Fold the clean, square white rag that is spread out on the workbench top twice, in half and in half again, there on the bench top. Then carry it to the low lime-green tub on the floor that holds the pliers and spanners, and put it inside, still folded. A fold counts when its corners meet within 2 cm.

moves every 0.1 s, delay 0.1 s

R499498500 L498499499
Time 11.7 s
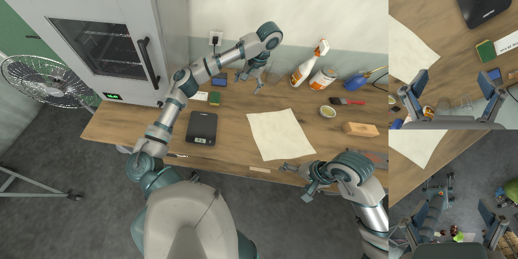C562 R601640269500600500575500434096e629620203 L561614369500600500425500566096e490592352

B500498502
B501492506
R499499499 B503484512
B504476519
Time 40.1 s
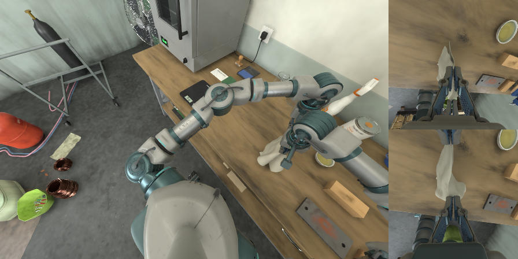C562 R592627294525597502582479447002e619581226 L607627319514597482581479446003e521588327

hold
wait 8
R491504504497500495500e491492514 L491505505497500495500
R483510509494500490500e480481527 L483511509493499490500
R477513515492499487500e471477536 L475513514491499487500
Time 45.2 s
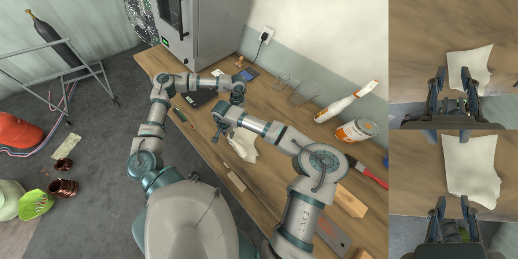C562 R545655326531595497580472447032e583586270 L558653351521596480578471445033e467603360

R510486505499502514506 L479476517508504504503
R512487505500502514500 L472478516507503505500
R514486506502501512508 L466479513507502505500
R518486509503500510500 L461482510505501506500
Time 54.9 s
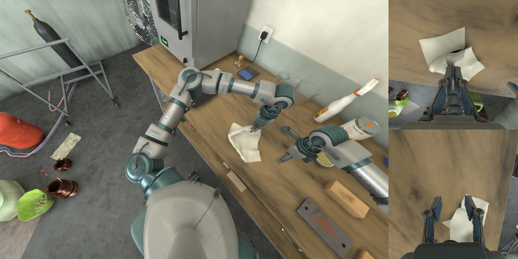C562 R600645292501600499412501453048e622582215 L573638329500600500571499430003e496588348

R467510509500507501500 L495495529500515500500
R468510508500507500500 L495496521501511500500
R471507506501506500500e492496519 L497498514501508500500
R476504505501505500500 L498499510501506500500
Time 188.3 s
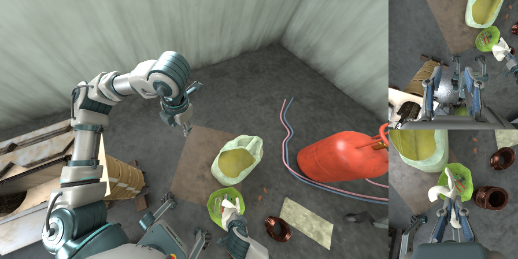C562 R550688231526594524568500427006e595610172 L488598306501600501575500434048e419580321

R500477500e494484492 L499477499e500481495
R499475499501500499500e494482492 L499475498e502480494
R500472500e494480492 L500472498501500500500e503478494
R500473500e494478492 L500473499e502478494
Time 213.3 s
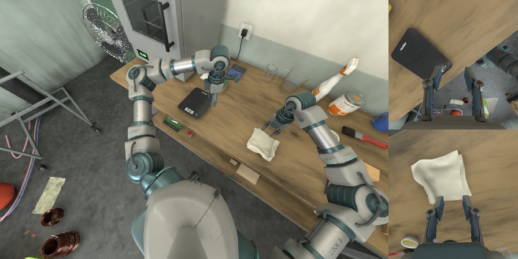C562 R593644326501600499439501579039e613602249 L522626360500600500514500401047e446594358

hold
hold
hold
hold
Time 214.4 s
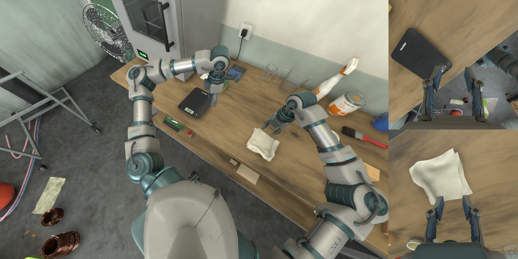C562 R593644326500600499444500583039e612602249 L522626360500600500514500401047e445594358

R498504498501515500504
R498506498501521500500
R499506498500525500500
R499506498500527500500
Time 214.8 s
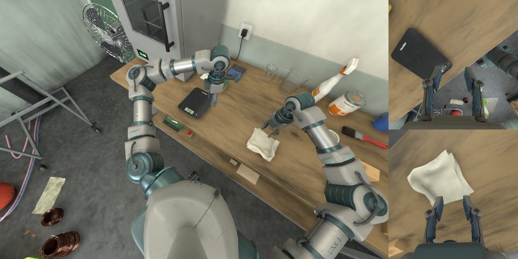C562 R593646326500600500462500592043e613603249 L522626360500600500514500401047e446594358

R499507498500529500500
R499509498500529500500
R500510498501529500500
R500513498501529500503
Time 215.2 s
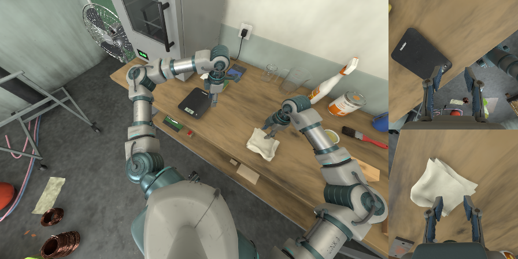C562 R593650326500600500504500600043e613605249 L522626360500600500514500401047e446594358

R499516498500527500500
R499515499500523500496
R499511499500520500500
R500509499500515500500e499502501
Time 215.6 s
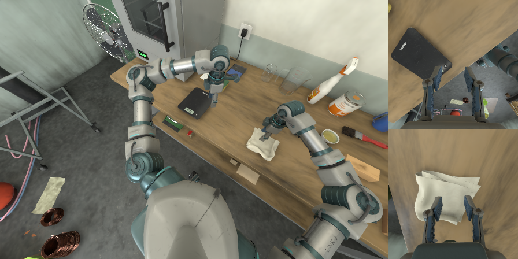C562 R592657326500600500543500590045e614608248 L522626360500600500514500401047e445594358

R500506499500511500500
R500502499
hold
hold
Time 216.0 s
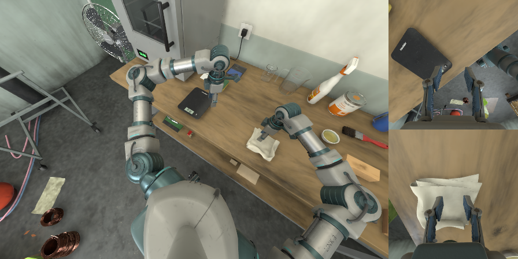C562 R592660326500600500559500581042e614609248 L522626360500600500514500401047e445593358

hold
R499504498501500500500
R498509497
R498510496
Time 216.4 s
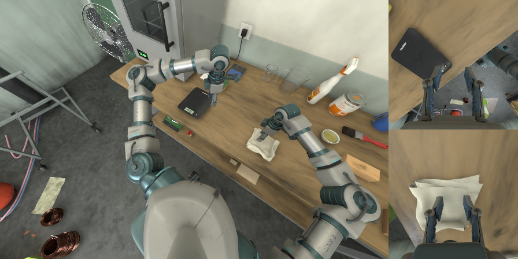C562 R592662326500600501559499581042e614609248 L522626360500600500514500401047e446593358

R498507497
R498504498
hold
hold
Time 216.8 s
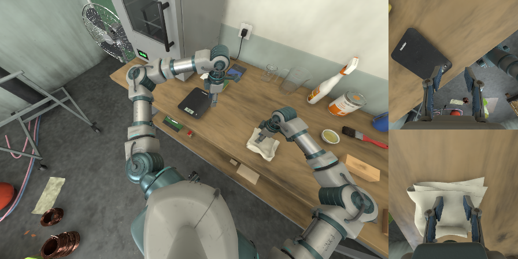C562 R591665326500600501558499581042e614611248 L522626360500600500514500401047e445593358

hold
R500499498
R500500498
R500501499
R500502499
R500502498
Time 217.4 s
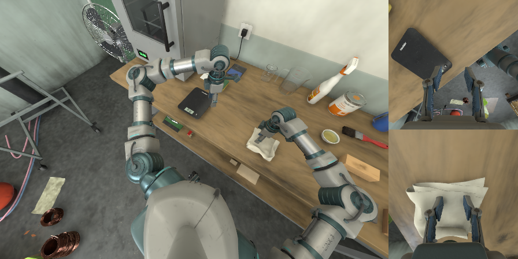C562 R591666326500600501558499581042e614612248 L522626360500600500514500401047e445593358

R500502498
R501502498500500500490
R501502498500500500490
R502502497500500500490
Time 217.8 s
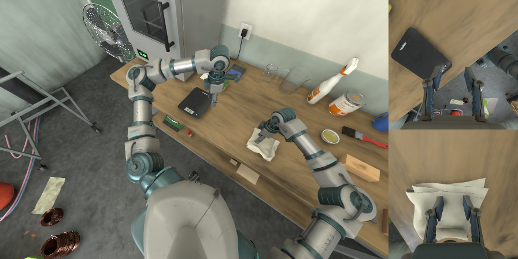C562 R592666326500600501558499581035e614612248 L522626360500600500514500401047e446593358

R502502497500500500490
R502502498500501500490
R500502498500500500490
R499502499499500500490
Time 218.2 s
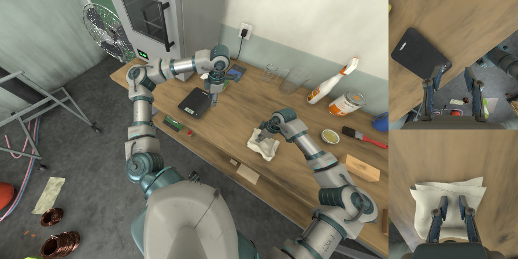C562 R592666326500600501559499581021e615612248 L523626360500600500514500401047e446593358

R499502499499500500492
R499502499500500500493
R500501498500500500495
hold
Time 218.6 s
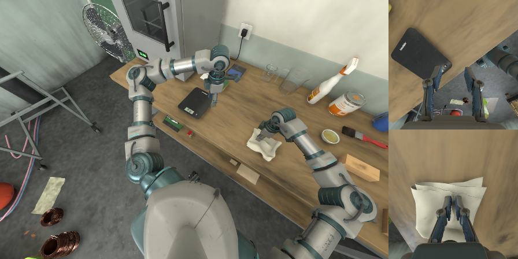C562 R592666326500600501559499581006e614612248 L523626360500600500514500401047e446593358

R501502497
hold
R500501498
R499501498
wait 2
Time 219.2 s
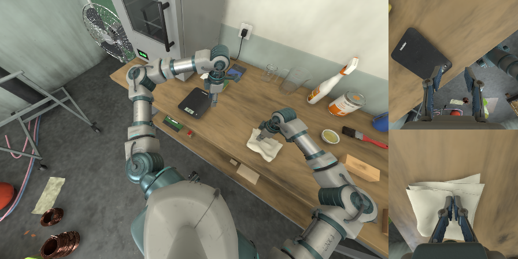C562 R592666326500600501559499581003e615612248 L522626360500600500514500401047e446593358

R499499496500500500500 L509501497500504500500
R498496494501500500500 L519504495500508500503
R499493493502499499500 L529506495500511500500
R498489490502499498500 L534507494501513500495
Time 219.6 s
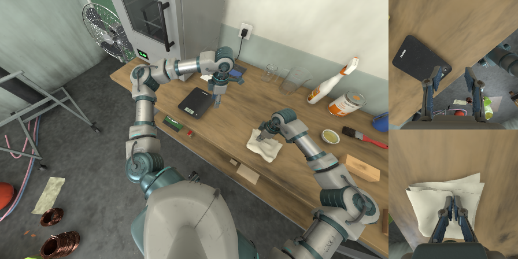C562 R591665324501600502559498581003e615612246 L528628359500600499506499400050e450594358

R495481482503498498500 L538509491501515500500
R493474475505497497500 L541511488500517500500
R495474473509497498500 L542510485500516500500
R497480474512497500500 L541509483501515499500
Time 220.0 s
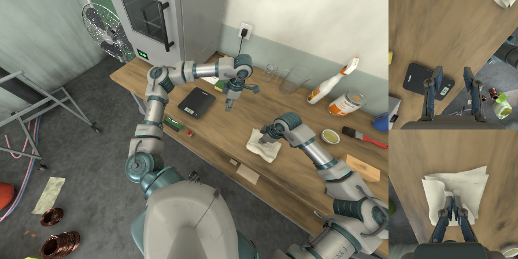C562 R589657316505599509555490583003e619608240 L545632355499600499482499402044e465594358

R499487481510497500500 L541510480501515499500e539502492
R500494489506498500500 L541511477500516499500e539503490
R501497493504498501500 L540510478500516499503e539505488
R501497492505498501500 L539511479500515499500e539506486
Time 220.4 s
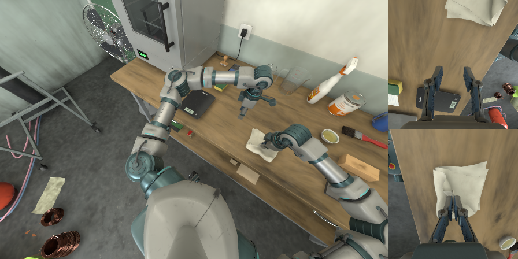C562 R588653310504597523552479582003e624607229 L563638347499600499460499408044e483596356

R501495487509497501500 L535512480501513499500
R501493482512497501500 L533513481501512499495
R501495483511497501500 L533520479500511499500
R501496488508497500500 L534525478500510499500
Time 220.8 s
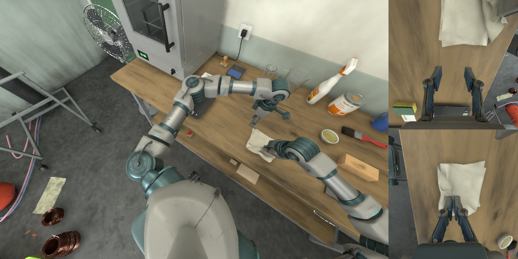C562 R589652305502593536549468581003e628609218 L580645339499600499443499418044e499599349

R500498493 L530525479500509499500
R499499497501500500500 L524522482501508499500
L517516487501506499500
L511510491500504499500
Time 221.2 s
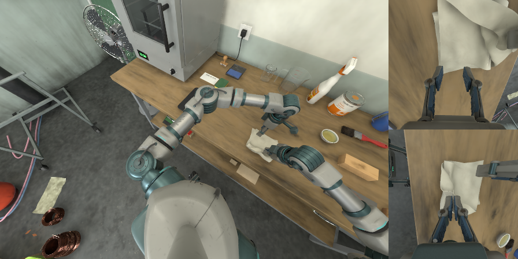C562 R589652302501591542548463580003e629611211 L592656331499600500432499426042e511604342

L505505495500502499500
R498499500
hold
hold
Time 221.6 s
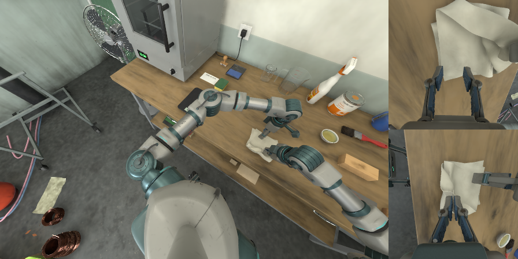C562 R589652302501591541548463580003e629611211 L595658329499600500430499428042e515606339

hold
hold
R498499501 L497498501
R497499501
hold
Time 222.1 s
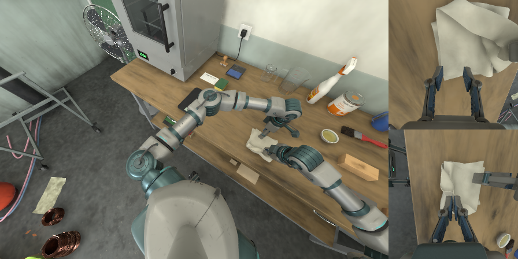C562 R589652303501591541548463580003e629611212 L594658329500600500430500428042e514606339

L498498500
hold
R499498500 L498499500
L496506498500499500500
L493514496500497499500
L494518496
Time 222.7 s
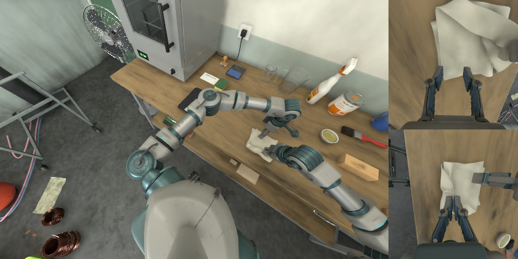C562 R589652303501591541548463580003e629611212 L594659329500600500431500428042e514607340

L496516498500499500500
L497510499
hold
hold
